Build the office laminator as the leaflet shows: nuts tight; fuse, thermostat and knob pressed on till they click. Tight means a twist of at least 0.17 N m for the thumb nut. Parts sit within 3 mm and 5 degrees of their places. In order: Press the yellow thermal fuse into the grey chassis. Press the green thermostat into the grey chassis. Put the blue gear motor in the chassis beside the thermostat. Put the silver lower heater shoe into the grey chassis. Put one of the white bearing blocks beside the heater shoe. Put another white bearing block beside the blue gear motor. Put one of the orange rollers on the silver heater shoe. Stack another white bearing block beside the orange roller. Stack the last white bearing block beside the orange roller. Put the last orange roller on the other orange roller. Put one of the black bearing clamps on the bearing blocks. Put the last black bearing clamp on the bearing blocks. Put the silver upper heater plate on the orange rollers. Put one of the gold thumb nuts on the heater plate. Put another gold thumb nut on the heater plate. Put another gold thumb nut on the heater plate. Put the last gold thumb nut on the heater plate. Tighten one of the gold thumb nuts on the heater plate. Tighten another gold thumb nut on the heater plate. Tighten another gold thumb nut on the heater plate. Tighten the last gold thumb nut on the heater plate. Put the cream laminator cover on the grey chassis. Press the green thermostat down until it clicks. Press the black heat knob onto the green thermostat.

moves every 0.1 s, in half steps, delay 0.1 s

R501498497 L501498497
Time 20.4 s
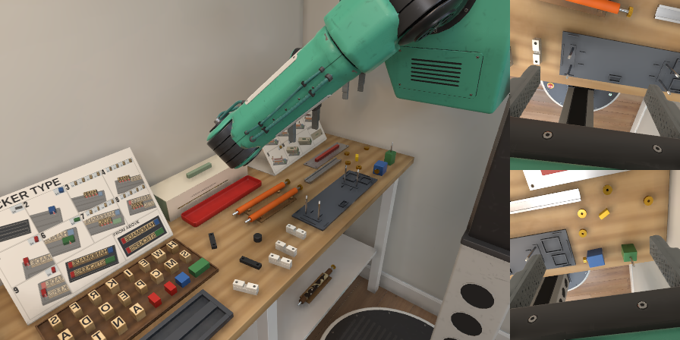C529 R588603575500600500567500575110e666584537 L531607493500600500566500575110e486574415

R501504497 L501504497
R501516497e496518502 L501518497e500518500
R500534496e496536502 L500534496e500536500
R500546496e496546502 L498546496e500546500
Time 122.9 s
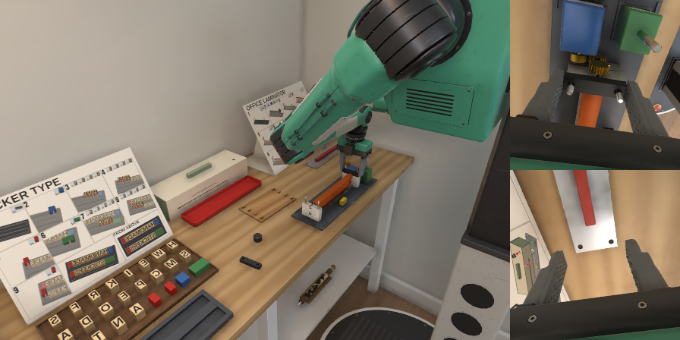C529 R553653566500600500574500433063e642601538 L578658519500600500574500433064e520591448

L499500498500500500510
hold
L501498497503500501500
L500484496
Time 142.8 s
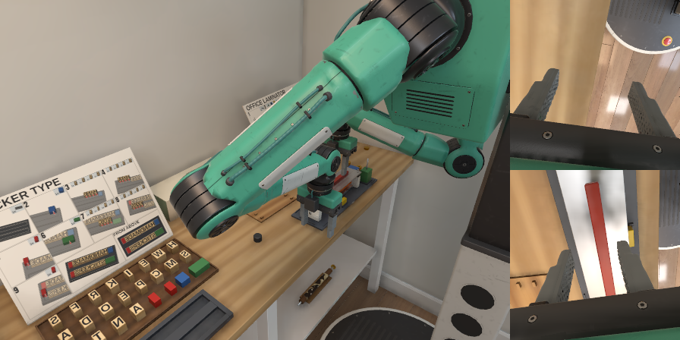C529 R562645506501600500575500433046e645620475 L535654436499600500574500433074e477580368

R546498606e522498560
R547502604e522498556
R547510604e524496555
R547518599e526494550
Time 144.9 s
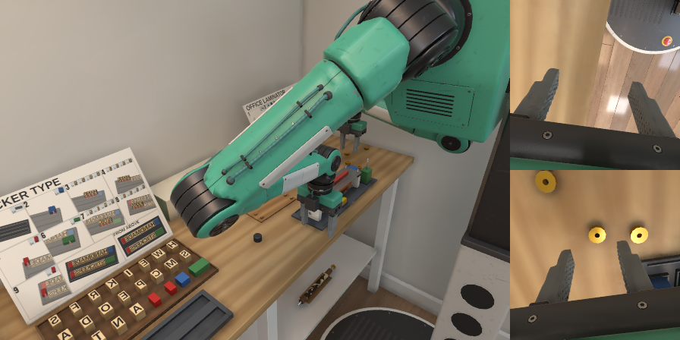C529 R586658564500600500575500433046e655616503 L535654437499600499574500433074e477580368

R505532496
R507544497500500500496
R507548497
R505544496
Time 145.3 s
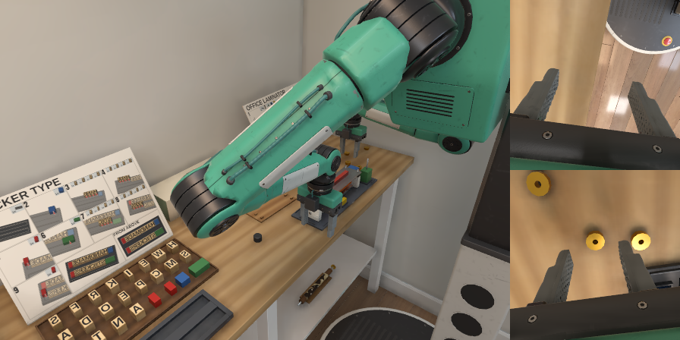C529 R587667563500600500575500433045e656617501 L535654437499600499574500433074e477580368

R503534496
R503518496
hold
hold
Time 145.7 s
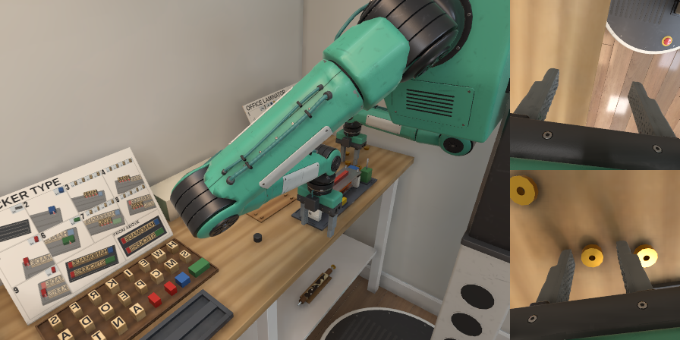C529 R587672563500600500575500433045e656617500 L535654437499600499574500433074e477580368

R502498499500500500466
hold
R500498500
hold
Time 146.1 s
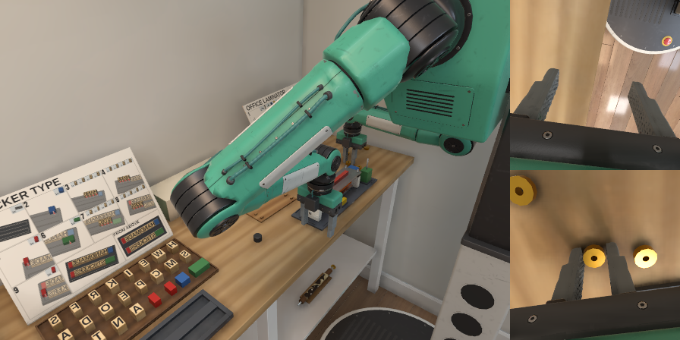C529 R587672563500600500575500433021e656617500 L535654437499600499574500433074e477580368

hold
hold
R501470497e506498508 L488498484
R497444495 L473498466
R491434482 L456500450
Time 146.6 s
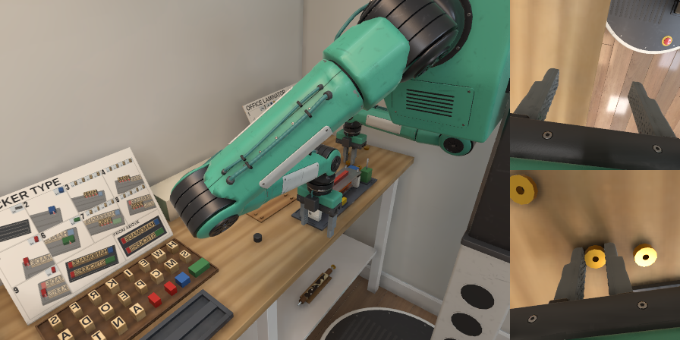C529 R587668563500600500575500433021e657617501 L533654434499600499574500433074e476578364

R482440467 L448500443
R466448443 L454498449
R452454423 L468496460
R447458417 L483498479
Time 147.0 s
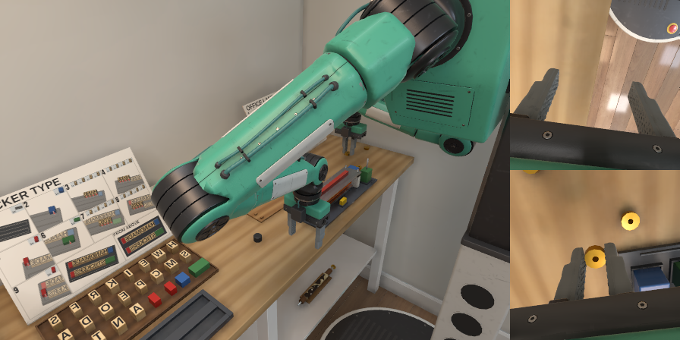C529 R582656554500600500575500433021e653618497 L523654424499600500574500433074e474568351

R446460415500500500500e467508469
R448464410e467508467 L502498499
R449468407e464508462
R449478407e460506459
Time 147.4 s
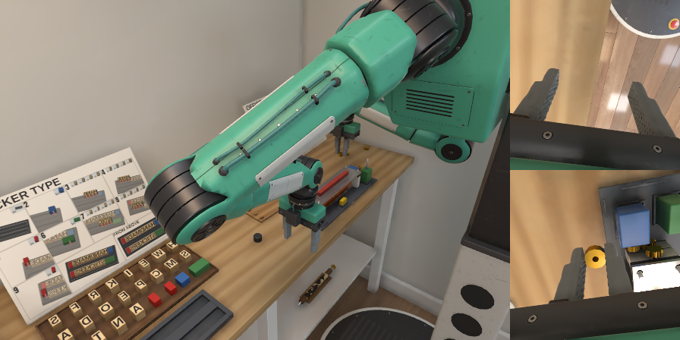C529 R570648535500600500575500433021e646620489 L522654422499600500574500433074e474567350

R444486407e460504457
R441494409
R440498411
R443500408
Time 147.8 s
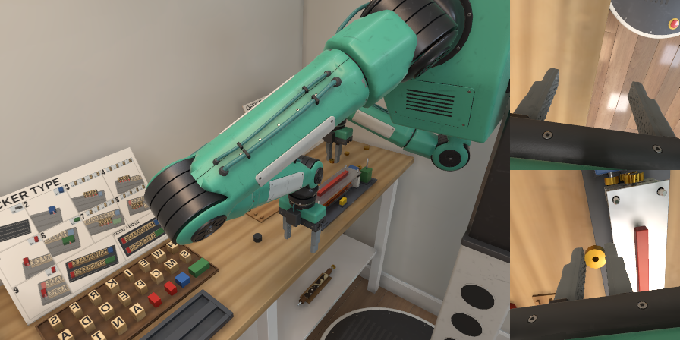C529 R558645515500600500575500433021e637621479 L522654422499600500574500433074e474567350

R445498402e461498455
R445496402e459496455
R444494405e456494454
R441496409e453492462
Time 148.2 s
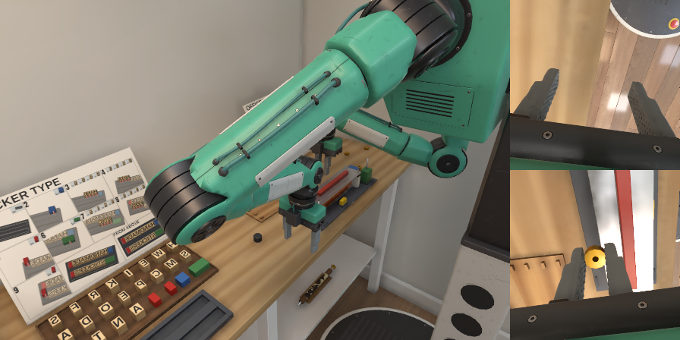C529 R544645492501600500575500433021e629620469 L522654422499600500574500433074e474567350

R442498415e457494494
R454498431e468496517
R472498451e479498521
R488498475e489500514
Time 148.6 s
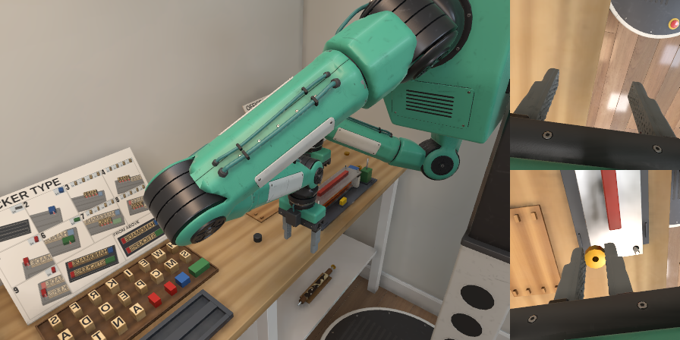C529 R533645477500600501575500433021e622619469 L522654422499600500574500433074e474567350

hold
hold
hold
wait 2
R505498502
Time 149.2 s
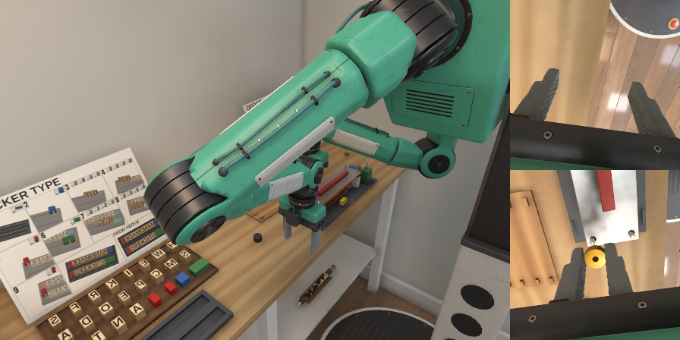C529 R533645476500600500575500433021e621619470 L522654422499600500574500433074e474567350

hold
hold
R503500501
hold
R503500501
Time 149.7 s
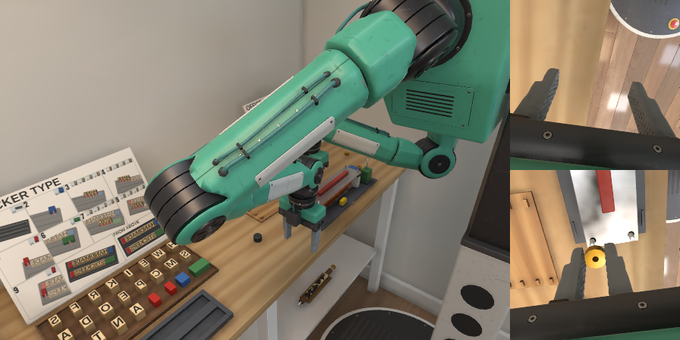C529 R533645476500600500575500433021e622619470 L522654422499600500574500433074e474567350

R499512503
R495526503500502500500
R496532502
R501528502
